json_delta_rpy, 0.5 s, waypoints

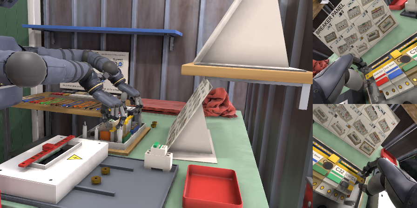R 539 -5 912, 4 -1 -100, 99 -12 4, 26, tips 15 27 124, 24 67 125, 6 68 126, -10 40 66, -22 39 59. L 566 220 911, 4 0 -100, -99 13 -4, 26, tips 15 -26 124, 24 -68 125, 7 -67 126, -10 -40 66, -21 -39 59. Base. Camera 774 -968 1192, -8 98 -19, 99 9 5

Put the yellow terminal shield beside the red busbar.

{"right": {"position": {"x": -0.6, "y": 0.2, "z": -16.6}, "rotation": {"roll": 0.0, "pitch": -0.1, "yaw": -0.5}, "thumb": {"thumb_x": 0.1, "thumb_y": 0.3, "thumb_z": 0.0}, "index": {"index_x": 0.1, "index_y": -0.2, "index_z": 0.0}, "middle": {"middle_x": 0.0, "middle_y": 0.1, "middle_z": 0.0}, "ring": {"ring_x": 0.0, "ring_y": 0.0, "ring_z": 0.1}, "little": {"little_x": 0.5, "little_y": -0.1, "little_z": -0.8}}, "left": {"position": {"x": 0.3, "y": 0.4, "z": -16.6}, "rotation": {"roll": 0.0, "pitch": -0.1, "yaw": 0.1}, "thumb": {"thumb_x": 0.1, "thumb_y": 0.6, "thumb_z": 0.0}, "index": {"index_x": 0.0, "index_y": -0.1, "index_z": 0.0}, "middle": {"middle_x": 0.0, "middle_y": -0.4, "middle_z": 0.2}, "ring": {"ring_x": 0.0, "ring_y": -0.1, "ring_z": 0.2}, "little": {"little_x": 0.3, "little_y": 0.0, "little_z": 0.0}}}
